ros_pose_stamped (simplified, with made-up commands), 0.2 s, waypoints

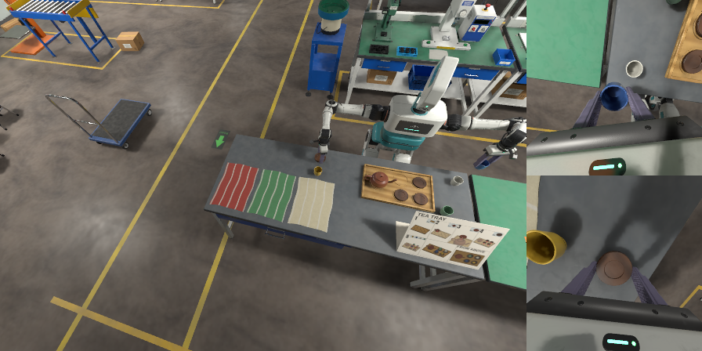R 360 -554 818, 0 0 -100, -96 -28 -1, 82. L 314 402 977, 0 0 -100, 30 -95 0, 56. Base. Camera 1430 -566 2284, -48 -21 -85, -28 96 -8
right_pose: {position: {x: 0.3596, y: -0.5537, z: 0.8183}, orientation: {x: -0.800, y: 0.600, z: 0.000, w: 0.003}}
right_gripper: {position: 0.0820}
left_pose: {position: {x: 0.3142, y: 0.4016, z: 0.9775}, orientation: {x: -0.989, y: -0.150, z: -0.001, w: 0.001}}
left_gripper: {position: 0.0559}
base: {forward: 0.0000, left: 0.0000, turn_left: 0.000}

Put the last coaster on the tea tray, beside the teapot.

right_pose: {position: {x: 0.3591, y: -0.5547, z: 0.8243}, orientation: {x: -0.800, y: 0.600, z: -0.001, w: 0.003}}
right_gripper: {position: 0.0665}
left_pose: {position: {x: 0.3142, y: 0.4015, z: 0.9777}, orientation: {x: -0.989, y: -0.150, z: -0.001, w: 0.001}}
left_gripper: {position: 0.0397}
